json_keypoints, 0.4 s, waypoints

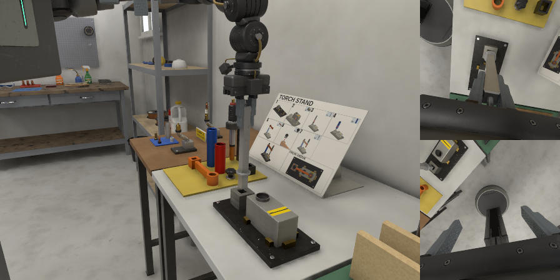R 383 -53 497, 0 0 -100, 0 -100 0, 110. L 564 260 253, 0 0 -100, 87 50 0, 20. Camera 533 -470 432, -8 95 -30, 100 9 0
{"right": {"points": [383.5, -53.0, 616.6, 383.4, 12.0, 496.6, 383.4, -118.0, 496.6]}, "left": {"points": [563.9, 260.7, 373.1, 581.4, 270.4, 253.1, 546.9, 250.4, 253.1]}}

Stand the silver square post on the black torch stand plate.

{"right": {"points": [383.2, -53.1, 616.7, 383.2, 11.9, 496.8, 383.0, -118.1, 496.7]}, "left": {"points": [563.6, 259.7, 364.4, 573.1, 264.9, 244.4, 554.6, 254.2, 244.4]}}
